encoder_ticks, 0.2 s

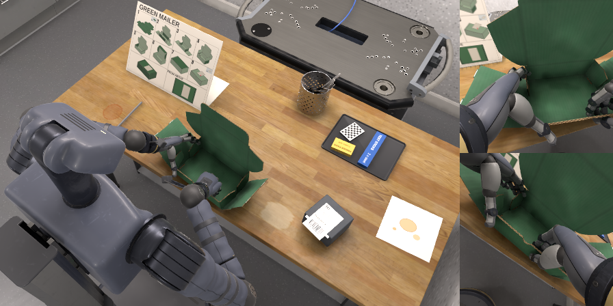R joints 13 23 -57 121 -4 -79 57, 396 -19 794, 3 13 -99, 99 14 5, 0, tips 16 40 124, 23 53 124, 4 50 125, -12 47 120, -27 48 109. L joints 32 52 -70 117 16 -42 96, 453 103 805, 2 -56 -83, -99 -9 4, 96, tips 20 29 115, 22 -129 108, 2 -132 107, -12 -131 104, -30 -124 84. Torso joints 707. Base. Camera -102 -491 2063, 45 32 -83, 59 -81 0
2198,2314,1404,3422,2002,1155,2692,0,16,40,124,23,53,124,4,50,125,-12,47,120,-27,48,109,2409,2645,1253,3377,2226,1569,3140,96,20,29,115,22,-129,108,2,-132,107,-12,-131,104,-30,-124,84,707,0,0,2048

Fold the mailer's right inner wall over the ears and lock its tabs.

2196,2314,1402,3411,2005,1162,2692,0,14,67,111,20,38,118,5,46,123,-12,45,119,-27,48,109,2416,2643,1248,3370,2243,1574,3132,96,25,3,125,18,-129,107,7,-127,110,-13,-130,105,-31,-125,82,707,0,0,2048
